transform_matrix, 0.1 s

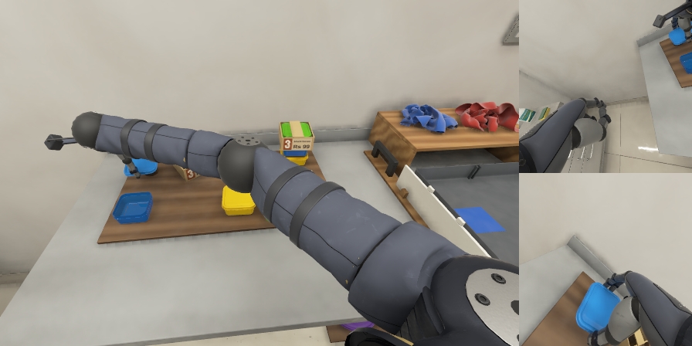R 765 -76 89, 12 -16 -98, 90 -41 18, 83, tips 15 -3 124, 24 95 125, 6 95 125, -10 42 56, -22 42 51. L 529 333 215, -3 0 -100, -100 -2 3, 0, tips 33 -78 95, 28 -110 122, 5 -40 64, -10 -37 59, -22 -38 55. Base. Head -34 40. Camera 121 -47 502, 63 -43 -64, -56 -83 0
right matrix: 0.429 0.895 0.122 0.765 0.899 -0.410 -0.155 -0.076 -0.089 0.176 -0.980 0.089; gripper: 0.083; thumb: 0.015 -0.003 0.124; index: 0.024 0.095 0.125; middle: 0.006 0.095 0.125; ring: -0.010 0.042 0.056; little: -0.022 0.042 0.051
left matrix: 0.017 -0.999 -0.031 0.529 -1.000 -0.017 -0.004 0.333 0.003 0.031 -1.000 0.215; gripper: 0.000; thumb: 0.033 -0.078 0.095; index: 0.028 -0.110 0.122; middle: 0.005 -0.040 0.064; ring: -0.010 -0.037 0.059; little: -0.022 -0.038 0.055
base: 0.000 0.000 0.000
head: -0.599 0.698

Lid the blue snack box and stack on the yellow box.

right matrix: 0.449 0.891 0.068 0.720 0.892 -0.443 -0.086 -0.079 -0.047 0.099 -0.994 0.098; gripper: 0.068; thumb: 0.015 0.015 0.125; index: 0.023 0.088 0.126; middle: 0.006 0.088 0.125; ring: -0.011 0.042 0.056
left matrix: 0.017 -0.999 -0.030 0.529 -1.000 -0.017 -0.003 0.332 0.002 0.030 -1.000 0.216; middle: 0.005 -0.040 0.065
